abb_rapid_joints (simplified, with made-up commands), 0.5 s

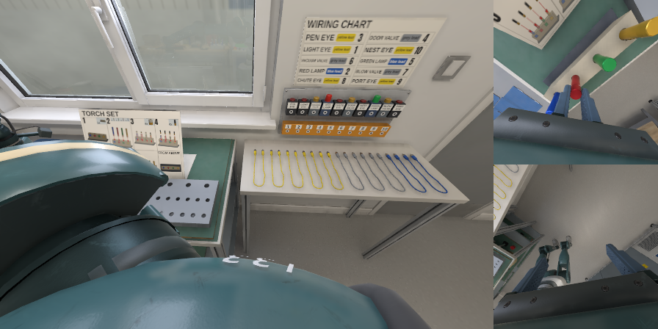R joints -13 131 37 93 -48 102 -153, 380 -337 499, 0 0 -100, 0 -100 0, 110. L joints 79 117 -105 44 -68 77 81, -27 803 175, -1 0 -100, -38 -92 0, 20. Torso joints 450. Base. Head 38 44. Camera 94 50 582, 57 44 -70, 61 -79 0
T_ROB_R: MoveAbsJ [-13.3,131.3,36.9,93.4,-47.8,102.5,-153.1], v10, fine, tool0;
T_ROB_R: g_MoveTo 110.0;
T_ROB_L: MoveAbsJ [79.0,117.5,-105.2,43.9,-68.5,77.0,80.8], v10, fine, tool0;
T_ROB_L: g_MoveTo 19.9;
Set_torso [450.2];
Set_base [0.0,0.0,0.0];
Set_head [37.8,44.1];

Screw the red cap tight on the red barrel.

T_ROB_R: MoveAbsJ [-13.3,131.2,36.9,93.6,-47.8,102.3,-153.0], v10, fine, tool0;
T_ROB_L: MoveAbsJ [83.2,117.7,-104.5,43.4,-73.0,78.7,20.7], v40, fine, tool0;
T_ROB_L: g_MoveTo 15.0;
Set_torso [451.2];
Set_base [0.1,-0.1,0.0];
Set_head [37.6,44.0];
